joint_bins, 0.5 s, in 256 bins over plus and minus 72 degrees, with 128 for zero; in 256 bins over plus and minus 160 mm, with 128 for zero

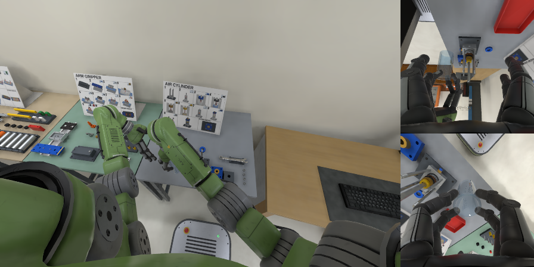R joints -52 2 66 40 126 139 43, 377 178 191, 0 0 -100, -71 70 0, 28, tips 19 -22 145, 18 22 146, -18 22 145, -18 -22 145. L joints 33 -12 79 32 142 165 -96, 449 281 201, 0 -65 -76, 100 0 0, 126, tips 18 74 147, 18 -74 147, -18 -74 147, -18 74 147. Torso joints 812. Base. Camera 105 13 829, 58 8 -81, 14 -99 0

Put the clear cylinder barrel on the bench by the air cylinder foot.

128 131 105 135 143 106 143 27 128 128 128 128 128 128 128 128 128 128 128 128 128 128 128 128 128 128 128 255 128 128 128 128 128 128 128 128 128 128 128 128 128 128 128 128
